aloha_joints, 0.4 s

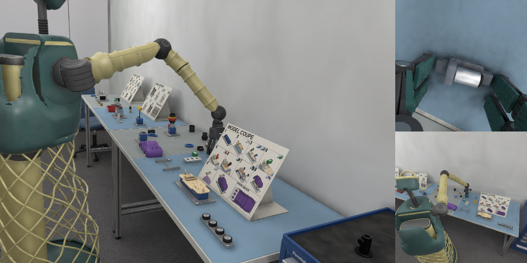R joints 108 4 -42 88 63 -44 32, 708 -600 869, 0 0 -100, -97 26 0, 76. Torso joints 756. Base. Camera -867 -1480 1472, 81 52 -26, 55 -83 6
[1.878, 0.067, -0.724, 1.544, 1.098, -0.770, 0.562, 0.68, 0.756, 0.000, 0.000, 0.000]

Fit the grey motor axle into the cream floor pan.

[1.874, 0.065, -0.724, 1.541, 1.095, -0.770, 0.562, 0.68, 0.756, 0.000, 0.000, 0.000]
